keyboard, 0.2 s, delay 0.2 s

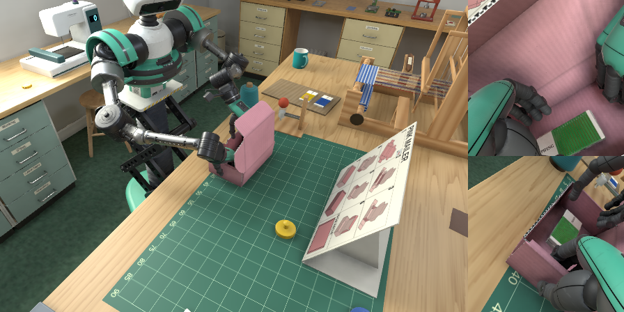R -24 706 756, 0 100 1, 44 0 90, 3, tips 16 50 123, 22 68 125, 4 67 125, -13 65 121, -28 88 110. L 46 650 878, -2 100 -7, -84 2 53, 53, tips 15 -12 125, 21 -79 126, 4 -80 125, -13 -80 121, -27 -77 109. Base. Camera 1615, 2 64 77, 100 -3 0

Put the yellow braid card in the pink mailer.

R> x3 L> d6 r20 w34 k2 l3 z8
